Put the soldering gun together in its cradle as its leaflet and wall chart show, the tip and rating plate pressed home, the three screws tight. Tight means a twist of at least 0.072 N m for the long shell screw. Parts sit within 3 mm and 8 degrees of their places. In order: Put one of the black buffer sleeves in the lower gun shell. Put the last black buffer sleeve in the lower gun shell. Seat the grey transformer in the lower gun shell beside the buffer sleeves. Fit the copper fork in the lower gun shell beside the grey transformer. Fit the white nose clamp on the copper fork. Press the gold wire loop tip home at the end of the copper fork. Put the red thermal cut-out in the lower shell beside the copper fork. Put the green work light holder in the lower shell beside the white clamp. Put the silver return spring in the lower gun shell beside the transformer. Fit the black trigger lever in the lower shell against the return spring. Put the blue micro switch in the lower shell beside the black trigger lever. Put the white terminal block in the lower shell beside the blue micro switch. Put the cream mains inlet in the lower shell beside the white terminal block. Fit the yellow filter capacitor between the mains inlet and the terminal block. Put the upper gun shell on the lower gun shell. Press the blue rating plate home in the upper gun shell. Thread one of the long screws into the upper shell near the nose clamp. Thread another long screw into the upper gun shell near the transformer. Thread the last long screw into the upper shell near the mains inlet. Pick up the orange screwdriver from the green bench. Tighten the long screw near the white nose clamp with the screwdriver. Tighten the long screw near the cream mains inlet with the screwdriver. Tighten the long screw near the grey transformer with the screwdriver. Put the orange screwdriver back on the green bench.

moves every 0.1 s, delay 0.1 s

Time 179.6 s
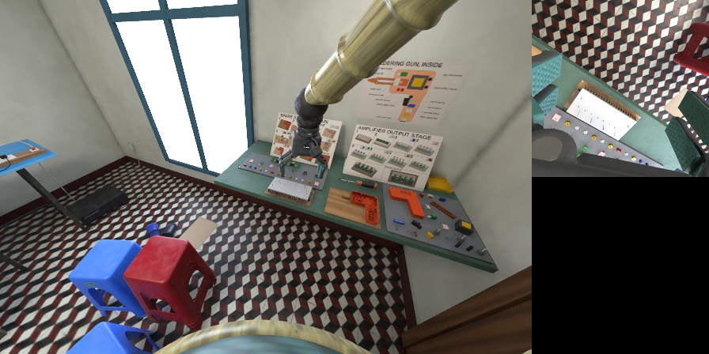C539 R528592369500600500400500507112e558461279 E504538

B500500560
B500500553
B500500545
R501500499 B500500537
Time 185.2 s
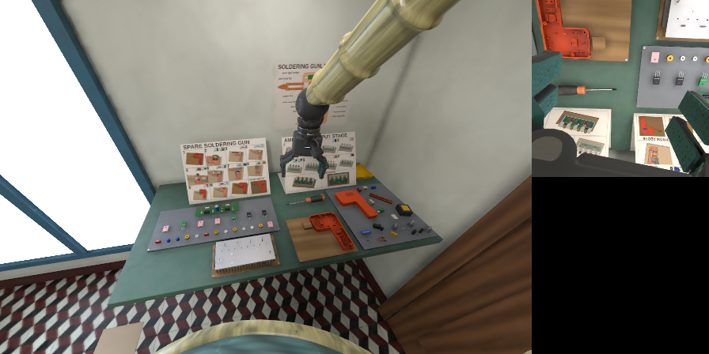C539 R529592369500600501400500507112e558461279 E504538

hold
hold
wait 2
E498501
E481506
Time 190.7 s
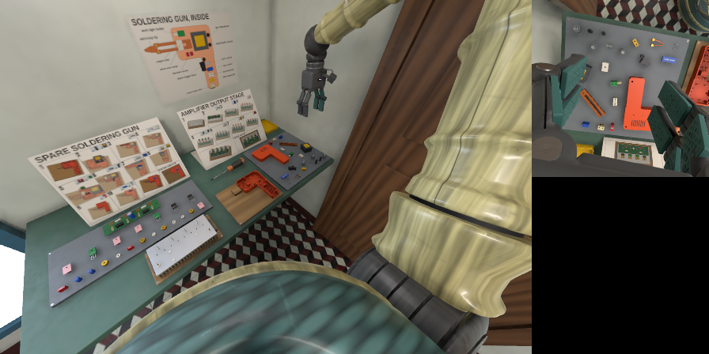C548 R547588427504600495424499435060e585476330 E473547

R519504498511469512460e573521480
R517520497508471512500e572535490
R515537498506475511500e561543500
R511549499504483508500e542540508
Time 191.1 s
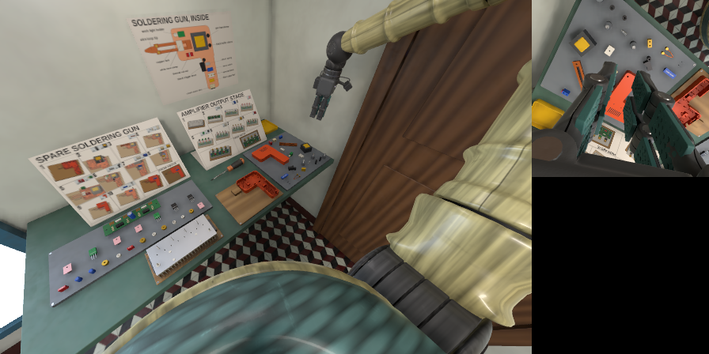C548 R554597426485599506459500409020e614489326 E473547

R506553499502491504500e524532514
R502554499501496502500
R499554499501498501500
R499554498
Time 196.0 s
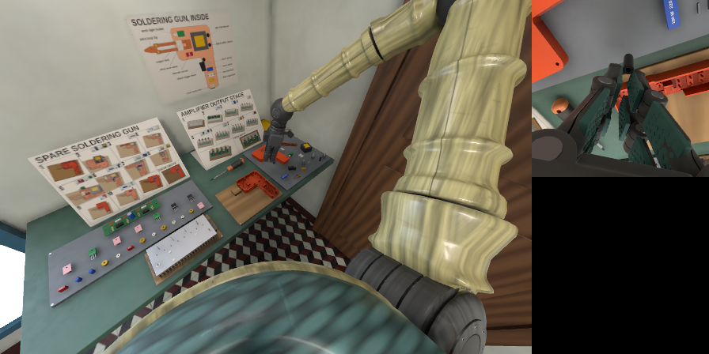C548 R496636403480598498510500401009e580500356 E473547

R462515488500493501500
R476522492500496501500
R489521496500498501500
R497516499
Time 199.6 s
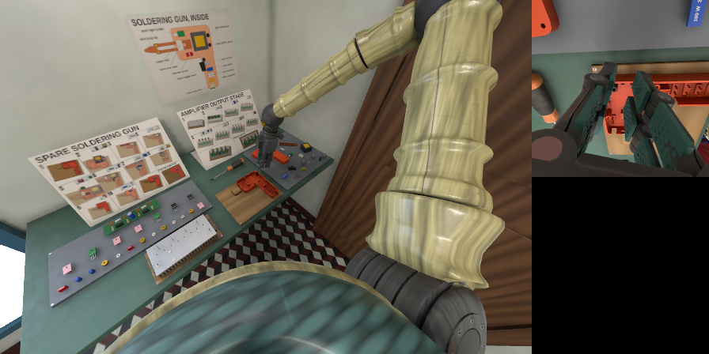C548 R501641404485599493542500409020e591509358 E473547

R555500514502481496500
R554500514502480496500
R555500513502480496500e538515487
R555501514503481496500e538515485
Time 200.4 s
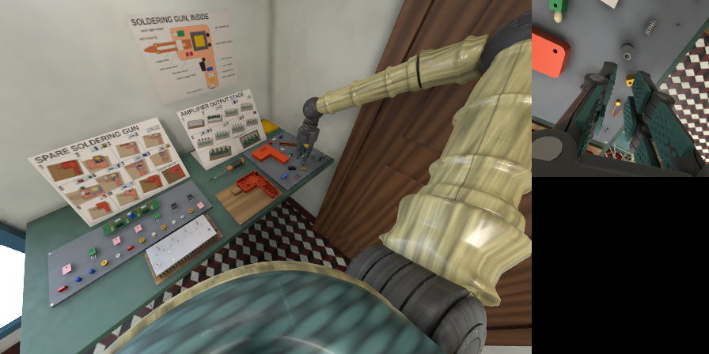C548 R549641416497600495585500448020e625522344 E473547

R546505512503484498500e525516485
R537508510502487498500e519514489
R520511505502493498500e509510497
R506512501
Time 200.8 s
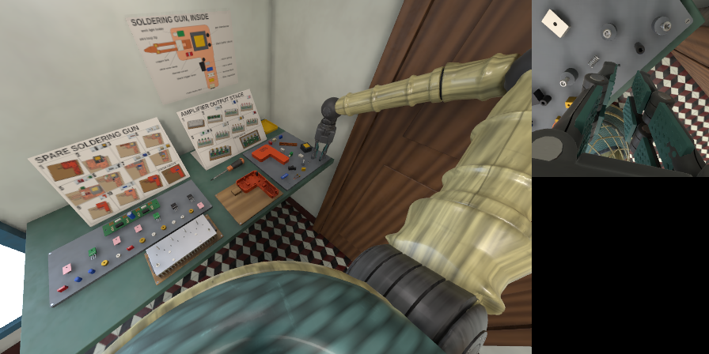C548 R567644421499600499595500468020e634529339 E473547

R500508500
hold
hold
hold
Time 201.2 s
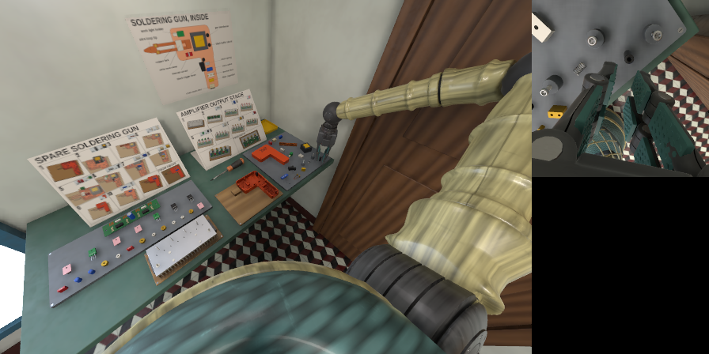C548 R568648421500600500595500468020e633529340 E473547

hold
hold
hold
hold
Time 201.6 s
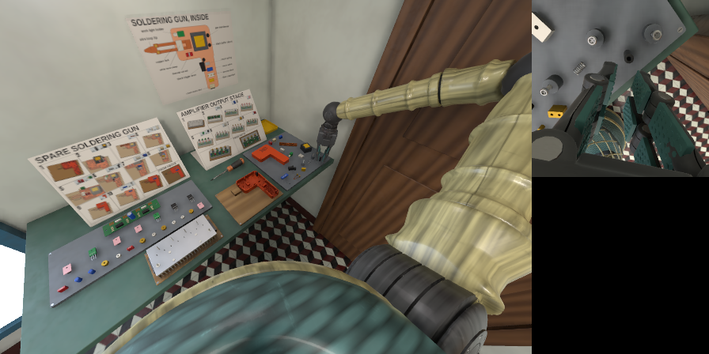C548 R568648421500600500595500468020e633529340 E473547

hold
R499499499500499500500
R500501501
R501505504
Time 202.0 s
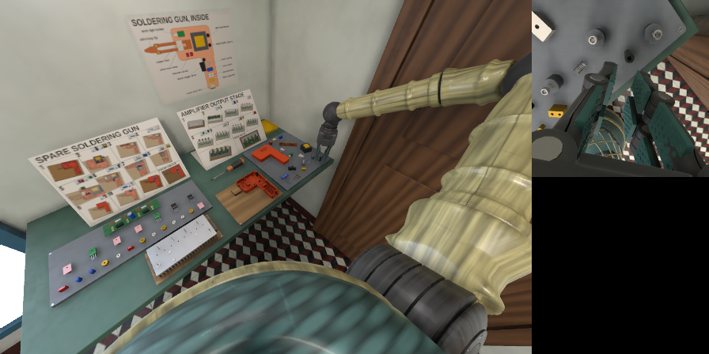C548 R568648421500600500595500469020e633530340 E473547

R501508504
R501510502
R501509501
R500508500
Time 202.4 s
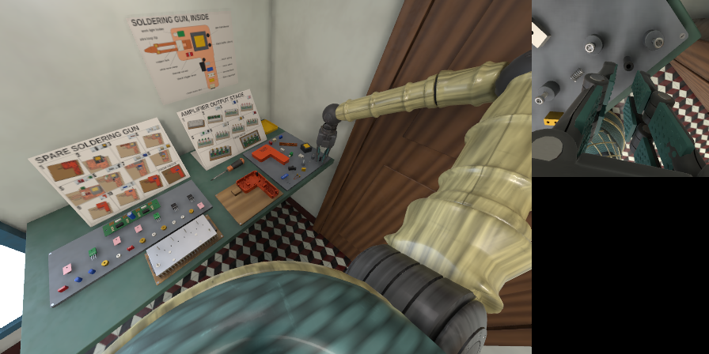C548 R569651422500600499595499469020e632531342 E473547

R499505500
hold
hold
R500499499500500500487
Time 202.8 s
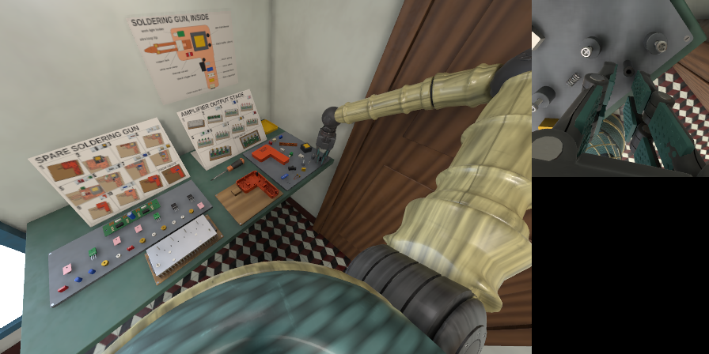C548 R569653423500600500595500469020e632531343 E473547

hold
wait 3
R499499500500500500497
hold
hold
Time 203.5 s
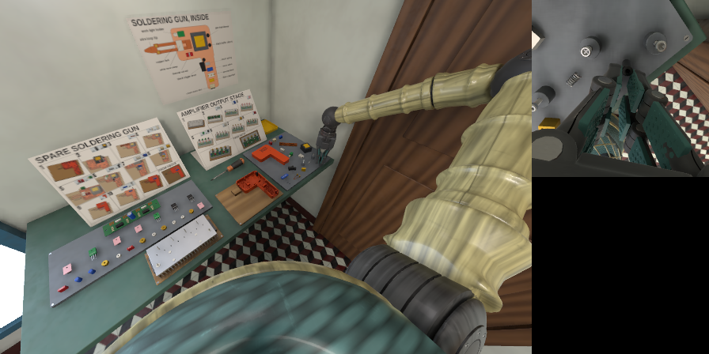C548 R569653423500600499595500469009e631531343 E473547

R499490499e503499496
R498478499e505495492
R491466496e503487490
R482461492e497481492
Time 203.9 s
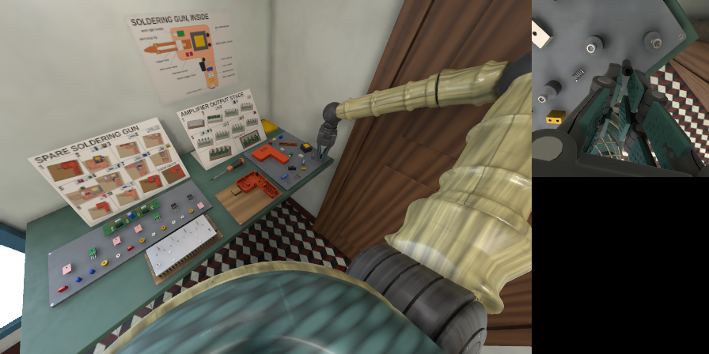C548 R567645422500600500595500469009e633529340 E473547

R466471485e487479500
R452485480e478480509
R445495478e472481515
R445499477e469482517
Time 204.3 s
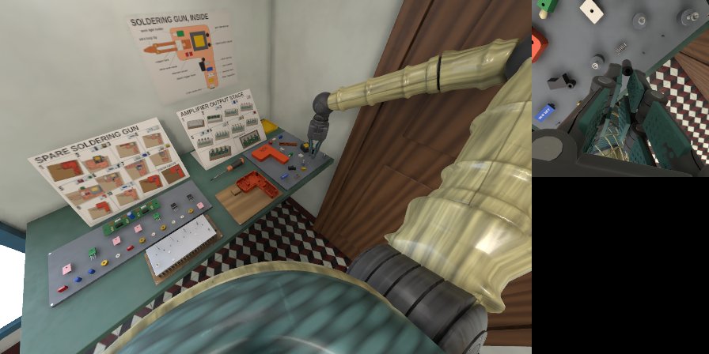C548 R549636414501600500595499469009e624519343 E473547

R445500477e467483517
R446501477e465485517
R446501477e463485517
R445500477e459486517
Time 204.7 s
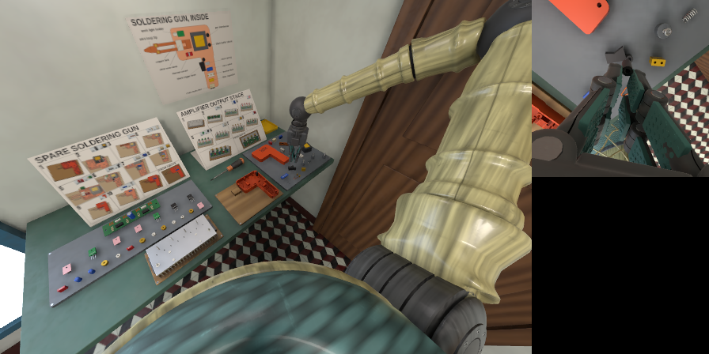C548 R525637404501600500595499469009e608511350 E473547

R445499477e458487516
R445500477e456488515
R445502478500501501500e454490515
R448506479e454493514
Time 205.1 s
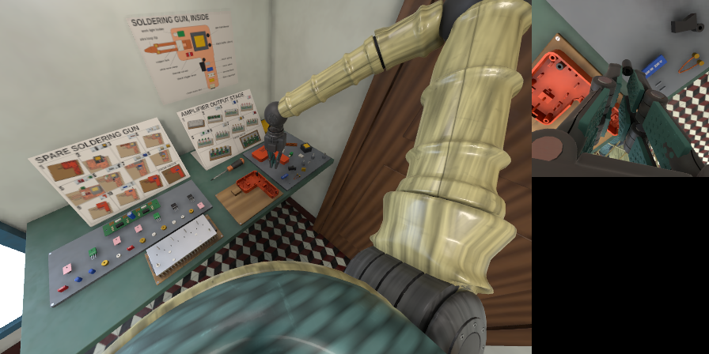C548 R502637395501600500595499468009e587505357 E473547

R459515483e460500514
R473522488e469506514
R487522495e481508511
R496517499e491506507
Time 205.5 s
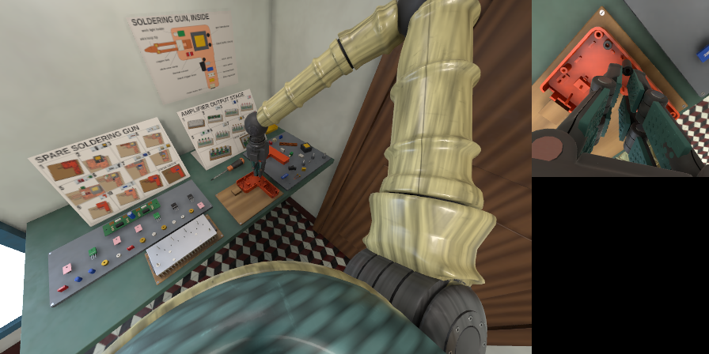C548 R489645389501600500595499468009e573506362 E473547

R499509499e498505504
Re501502501
hold
hold
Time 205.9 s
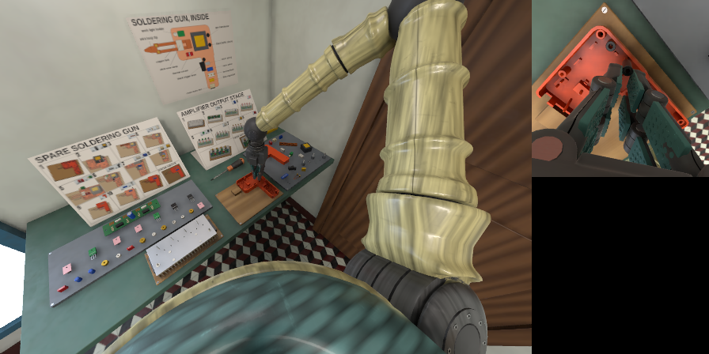C548 R489647389500600500595499468009e572507363 E473547

hold
R500500501
hold
R500502500
R500505499
R500508500
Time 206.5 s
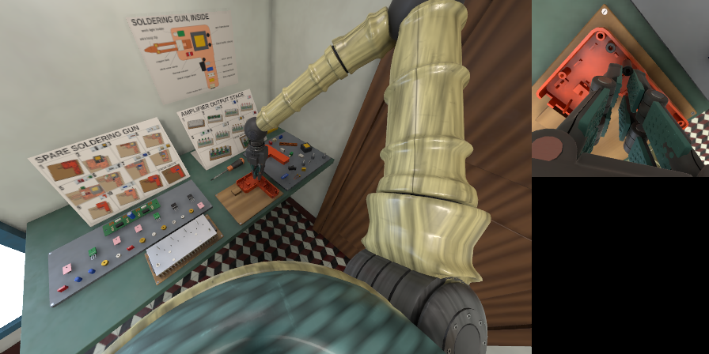C548 R489648389500600500595500468009e572507364 E473547

R500509500
R500509500
R500508499
R500505499
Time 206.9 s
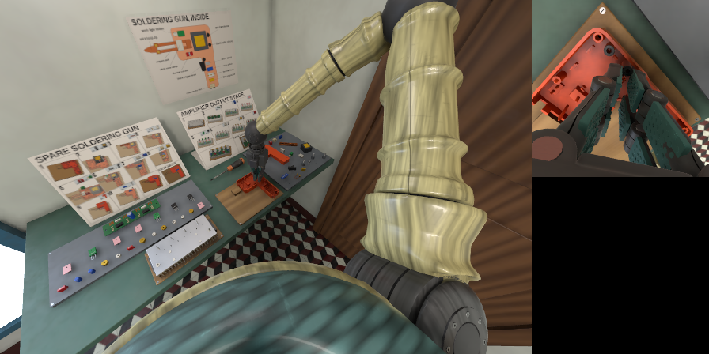C548 R489652390500600499595499468009e570509365 E473547

hold
hold
R499499500500499500506
hold
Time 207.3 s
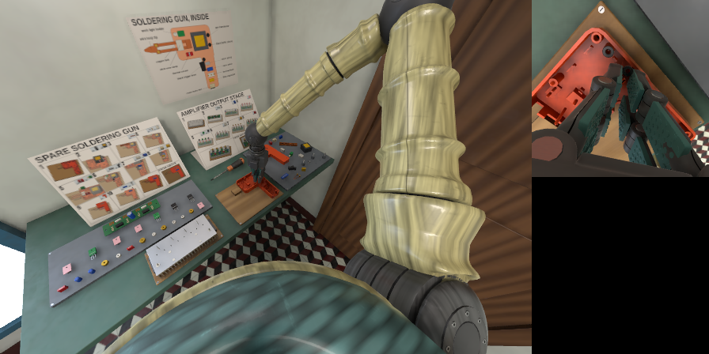C548 R489652389500600500595500468009e570509365 E473547

R500500500
hold
hold
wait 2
R500491499
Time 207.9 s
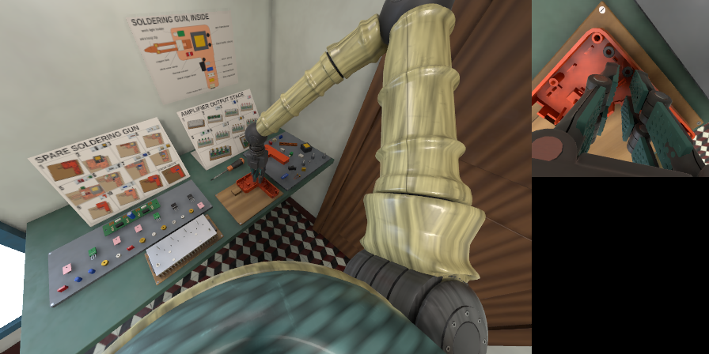C548 R489652390500600500595500469015e570509365 E473547

R501482501500500500540e511494494
R509476508500498500500e523496492
R520476516500494500500e532500490
R531484527500490500500e539507491
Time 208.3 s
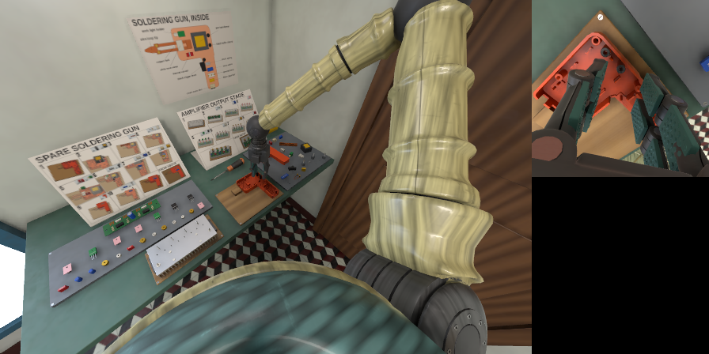C548 R494643393500600500596500473055e579507362 E473547

R539494534500488500500e540515495
R542498537500487500500e539519496
R542499537500487499500e535520496
R542500537500487499500
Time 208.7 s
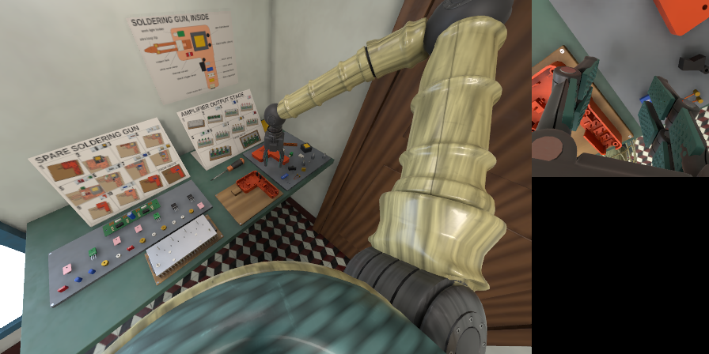C548 R511641409500600499600500492055e596515359 E473547

R542500537501486500500
R543500537501486500500
R543500537500487499500e524520496
R542500538500487499500e520520498
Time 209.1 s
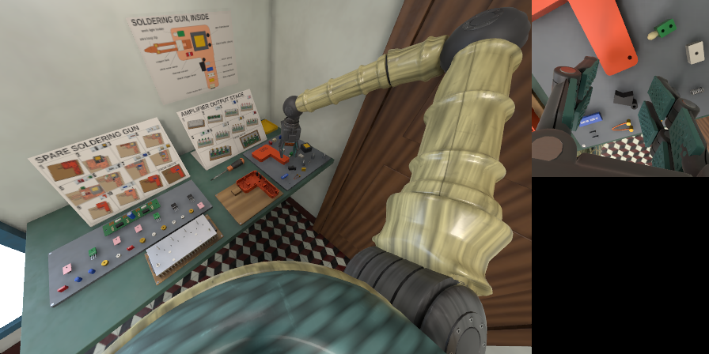C548 R530641425500600499599501513055e609524357 E473547

R542500538501487499500e516517498
R541500537501487499500e513517499
R540501535501487499500
R534504532501489500500
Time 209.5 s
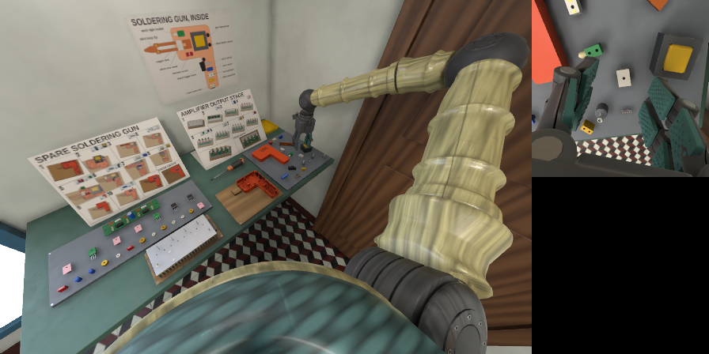C548 R549642442500600499595500532055e615532357 E473547

R526507525501491500500
R515511514501495499500
R505511505
R499507500
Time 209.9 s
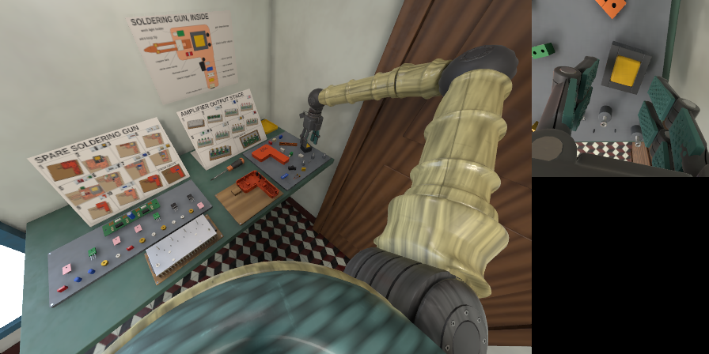C548 R556646449500600500592500540055e615536358 E473547

hold
R499499499500500500500
hold
hold
R498503504
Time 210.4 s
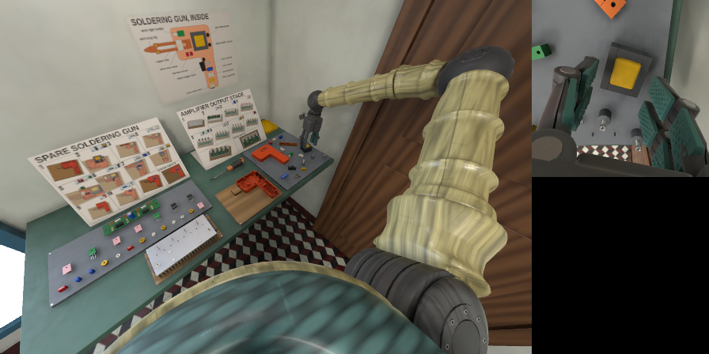C548 R556647449500600500592500540055e615536359 E473547

R496506508500499500500
R496509507
R498509503
R500508501
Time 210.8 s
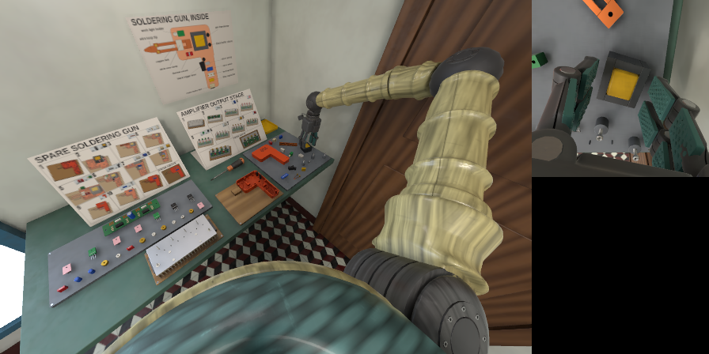C548 R555650451500600499591500541055e612537361 E473547

R499507500
R499504500
hold
R500499499500500499482
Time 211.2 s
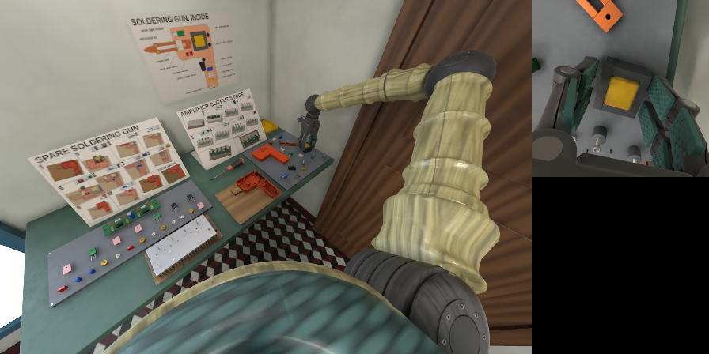C548 R555653452500600500591500541055e611538362 E473547

hold
hold
hold
hold
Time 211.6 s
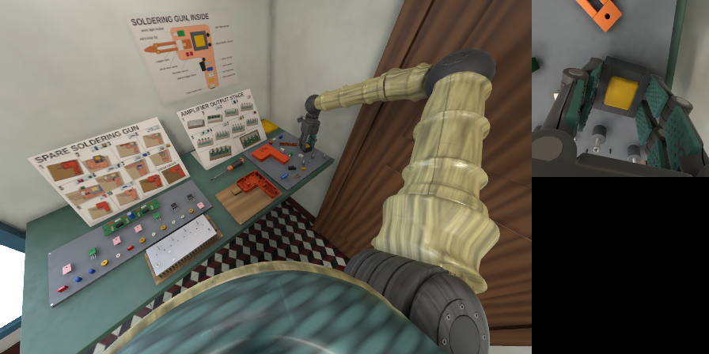C548 R555653452501600500591499541046e611538362 E473547

hold
R499490499e506500496
R499480498e508497494
R495466495501502501500e507487491
R488458490501505500500e504480490
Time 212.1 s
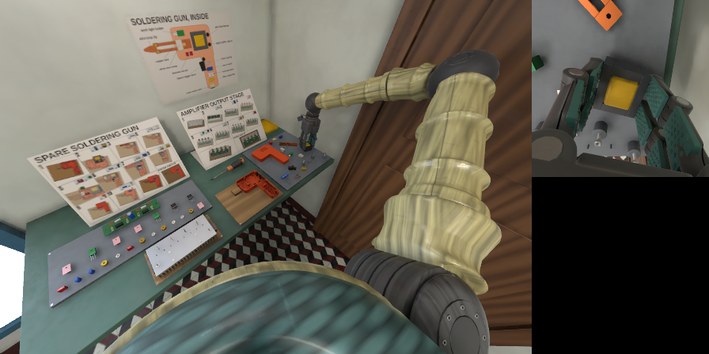C548 R555648451501600500591500541046e613536359 E473547

R474465479500512500500
R461479468500518500500
R455490463500521499500
R454495462500522500500e484481501
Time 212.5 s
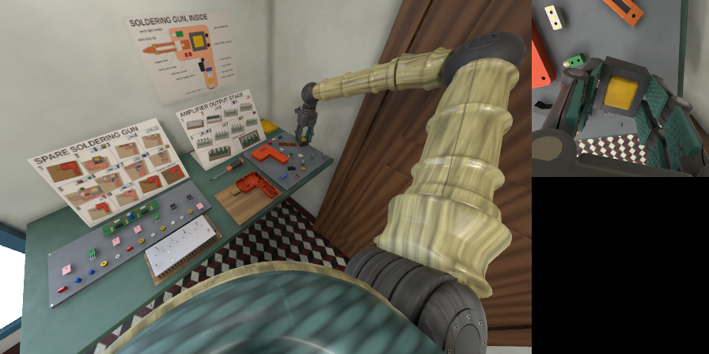C548 R542637440500600500598500521046e609525356 E473547

R455497462499522500500e483484502
R457498463499521500500e480483502
R458499464500521501500
R458500465500522501500
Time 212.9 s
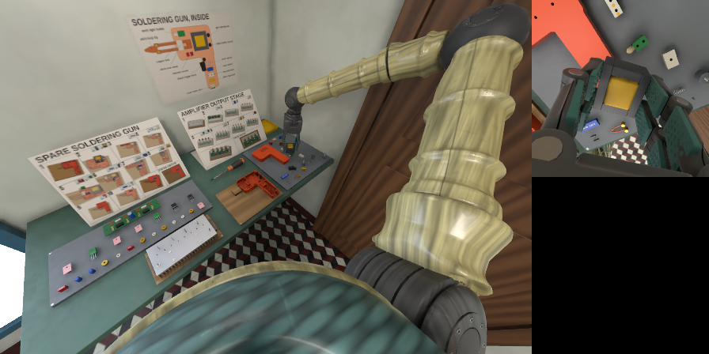C548 R524636425501600500599499488046e602516358 E474547

R456498464500522501500
R455497464500522500500e466478503
R455497463500522500500
R457499465500522501500
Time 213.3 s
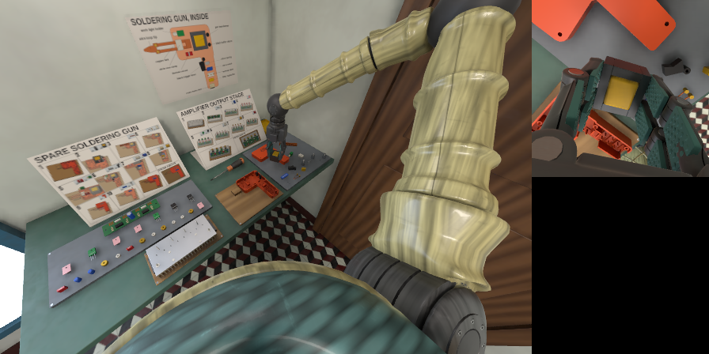C548 R505636409501600500590500456046e585506359 E473547

R458501466500521501500
R460503467499520500500e457484500
R468509474499516500500
R478515483500511501500
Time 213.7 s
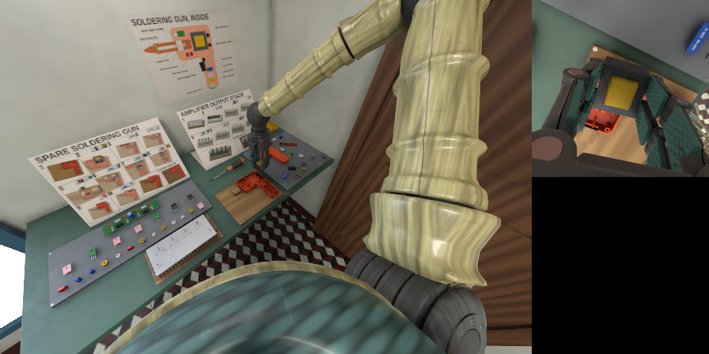C548 R487638395500600500572500430046e566499359 E473547

R489516492
R497513497
R500506499500500500500
hold
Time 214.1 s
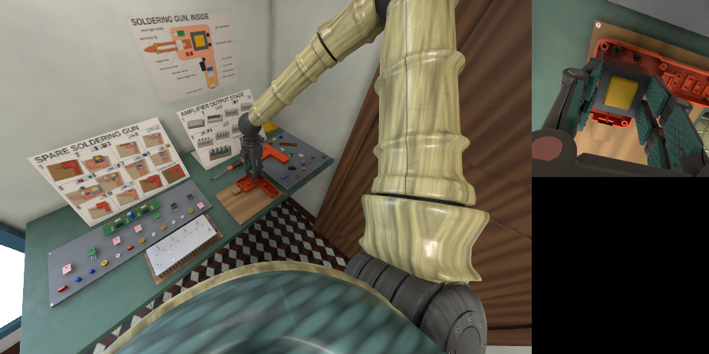C548 R483644392500600500567500426046e560500360 E473547

R499498500
hold
hold
hold
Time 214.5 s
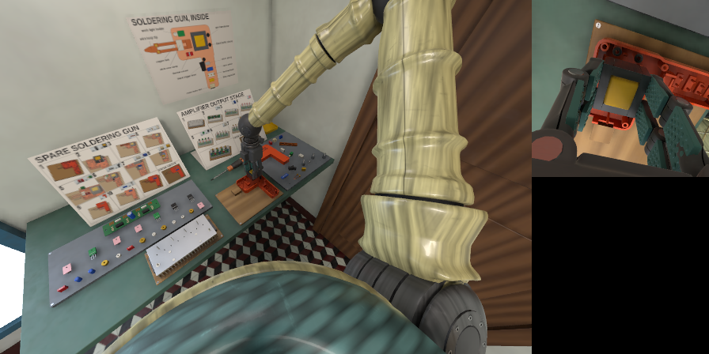C548 R483645392500600500567500426046e560500361 E473547

R499498500500501500500
R498499500500502500500
R498501500
R499503500
R500505500
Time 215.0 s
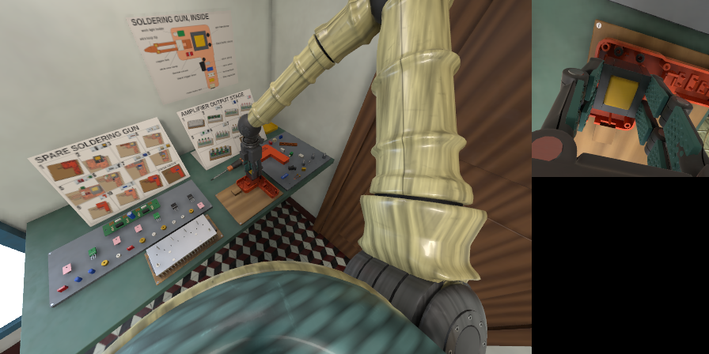C548 R483645392500600500566500424046e559500361 E473547

R500507499
R500508499
R500508500
R500507500
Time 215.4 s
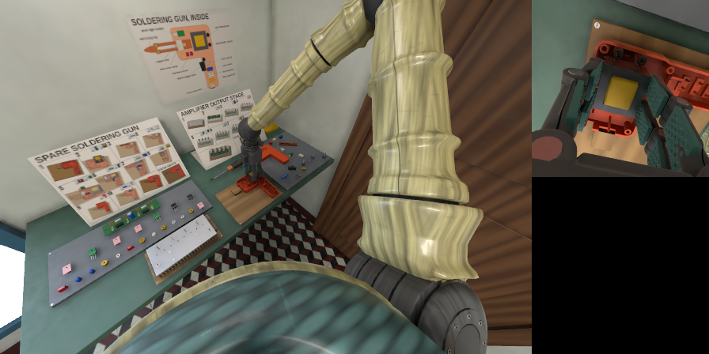C548 R483649392500600500566500425046e557502363 E473547

R500506500
R500503500
hold
hold
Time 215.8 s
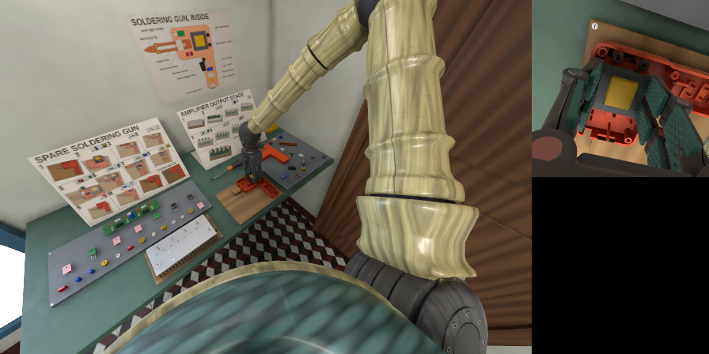C548 R483652392500600500566500425046e555503363 E473547

R500499499500500500515
R500500499500500500505
hold
R500500500
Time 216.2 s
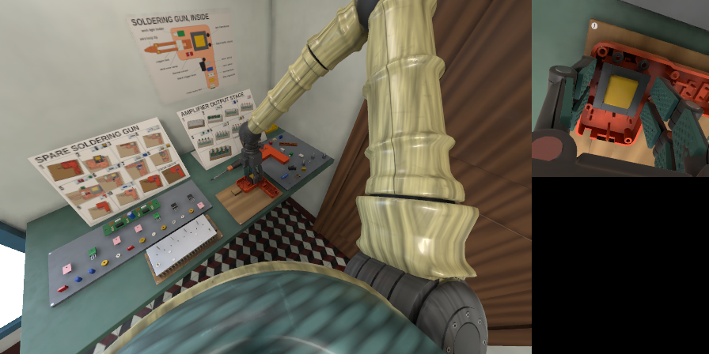C548 R483652392500600500566500425051e555503364 E473547

hold
hold
R499490500e507498498
R501481502500501500481
R507476514499505501500
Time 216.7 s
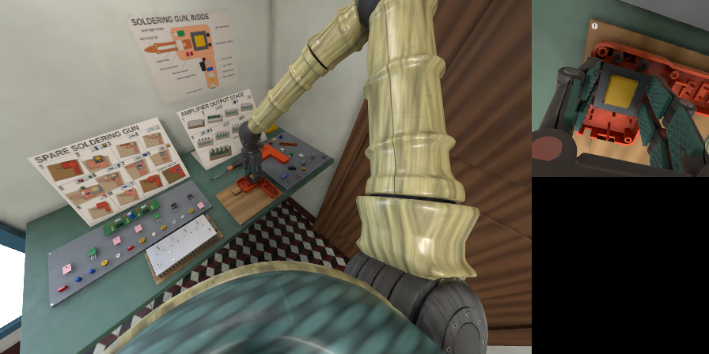C548 R483649392500600500565500424051e558502362 E473547

R513476528498509502500
R520485542498513502500
R525495551498516503500e528519506
R526499554498517504500e528524509
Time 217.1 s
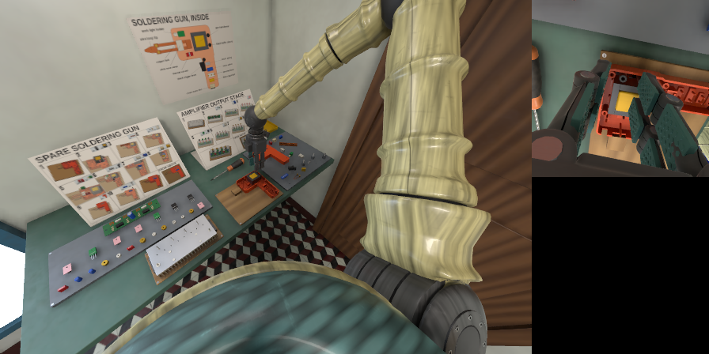C548 R489641407497600498553500415032e571505363 E473547

R526500554498517504500e523523509
R526499554499517504500e518521508
R526499554499517504500e515521507
R526499554499518504500e512521507
